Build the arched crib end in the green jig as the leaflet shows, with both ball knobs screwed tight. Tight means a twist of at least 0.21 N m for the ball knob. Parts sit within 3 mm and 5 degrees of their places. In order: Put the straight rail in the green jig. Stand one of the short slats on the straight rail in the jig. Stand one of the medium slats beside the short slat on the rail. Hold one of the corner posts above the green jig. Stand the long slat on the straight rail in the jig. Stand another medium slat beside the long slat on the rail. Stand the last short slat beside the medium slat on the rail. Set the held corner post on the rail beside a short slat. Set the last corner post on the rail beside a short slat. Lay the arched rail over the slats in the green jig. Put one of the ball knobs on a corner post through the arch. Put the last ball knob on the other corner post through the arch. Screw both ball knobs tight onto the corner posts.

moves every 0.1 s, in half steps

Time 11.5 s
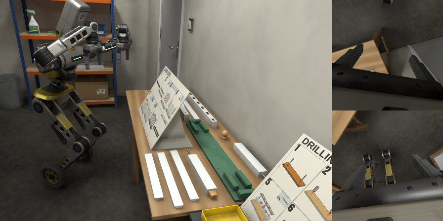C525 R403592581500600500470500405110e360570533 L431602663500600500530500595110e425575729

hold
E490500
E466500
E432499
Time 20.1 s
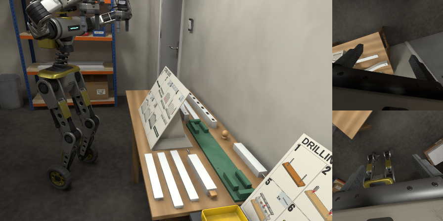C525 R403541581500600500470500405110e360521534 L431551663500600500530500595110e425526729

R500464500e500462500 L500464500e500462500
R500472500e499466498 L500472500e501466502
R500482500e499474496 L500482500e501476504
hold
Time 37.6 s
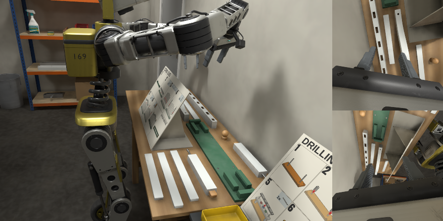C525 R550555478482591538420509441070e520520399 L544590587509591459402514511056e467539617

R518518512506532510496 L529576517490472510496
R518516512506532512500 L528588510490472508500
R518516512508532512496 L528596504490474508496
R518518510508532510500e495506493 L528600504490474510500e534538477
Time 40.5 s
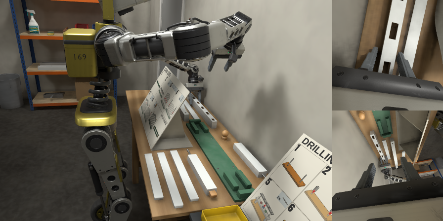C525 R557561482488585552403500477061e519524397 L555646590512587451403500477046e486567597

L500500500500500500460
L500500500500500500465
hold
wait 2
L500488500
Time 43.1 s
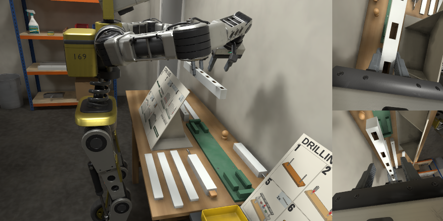C525 R557561482488585552403500477061e520523397 L547585543511587452403500477028e481537609

L507472405e546478461
L510480402
L512484402
L514484403
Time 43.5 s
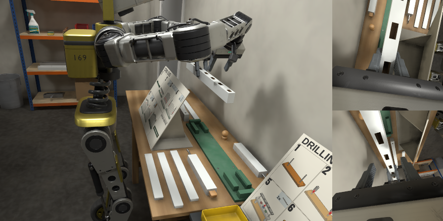C525 R557561482488585552403500477061e520524397 L549580519511587452403500477028e491533599

L512488408
L510492426
L507494448
L504496474
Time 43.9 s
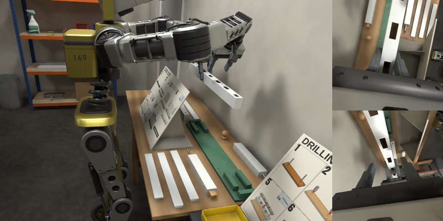C525 R557561482488585552403500477061e520524397 L551579505511587452403500477028e499532588

hold
hold
hold
R496512507500500500496
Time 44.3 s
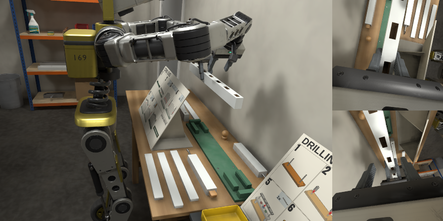C525 R557562482488585552403500477061e520524397 L551579505512587452403500477028e500532588

R494524517500500500486 L498498500498500500500
R491542529
R492554537e515510516
R490558537502498500500
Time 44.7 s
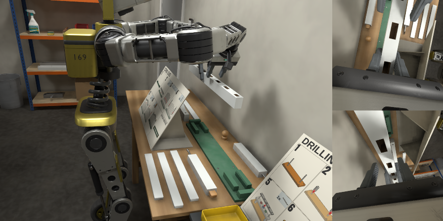C525 R555571489488585552403500477047e522526400 L551579505512587452403500477028e500532588

R491552533
R493540523
R497524516
hold
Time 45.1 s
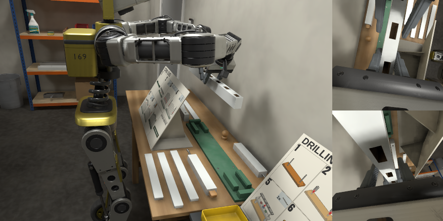C525 R554579493487584552403500477047e524529402 L551579505512587452403500477028e500531588

hold
hold
R500500500
R500500500500500500460
R500500500500500500460
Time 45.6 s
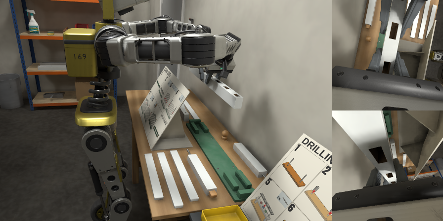C525 R554579493487584552403500477029e524529402 L551579505512587452403500477028e500531588

R500500500500500500471
L500498500
L500498500498502500500
hold
hold
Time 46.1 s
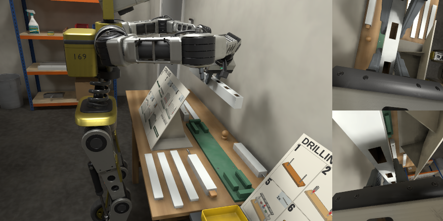C525 R554579493488584552403500477028e524529402 L551579505512587451403500477028e500532588

L498500500500500500540
L498500500500500500540
L500500500500500500540
L500500502500500500516
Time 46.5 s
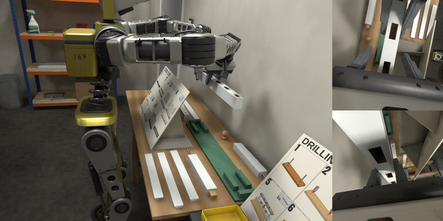C525 R554579493487584552403500477028e524529403 L551579505512587452403500477079e500531588

hold
hold
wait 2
R498516498
R499538494
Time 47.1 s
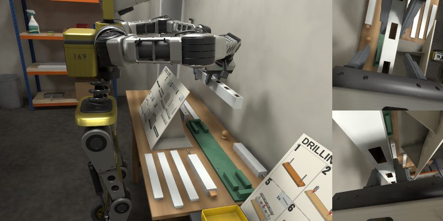C525 R554579494488584552403500477028e524529402 L551579505512587452403500477079e500531588

R503564486
R508578475e496528489
R511582459
R517576444
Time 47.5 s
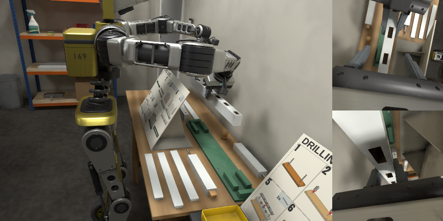C525 R555596488487584552403500476028e524536400 L551579505512587452403500477079e500531588

R518570430
R517566424
R519564422
R521566427
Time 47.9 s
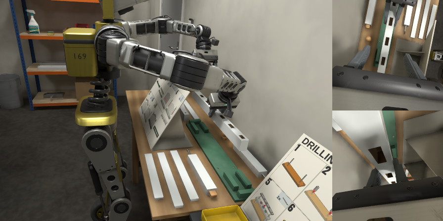C525 R559611473487584552403500476028e519543394 L551579505512587452403500477079e500531588

R516568438
R512568454
R509568467
R505566479e506524512
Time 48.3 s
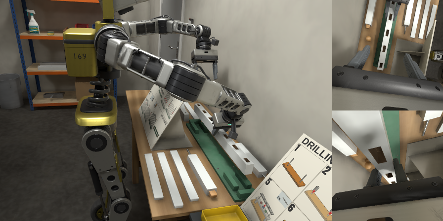C525 R562626462487584552403500476028e517550393 L551579505512587452403500477079e500531588

R501552488
R500534492
R499516496
hold
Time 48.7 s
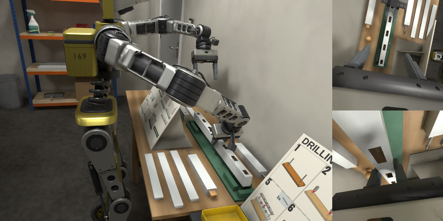C525 R562634460487584552403500477028e518553394 L551579505512587452403500477079e500531588

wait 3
R500496500
hold
R500496500
hold
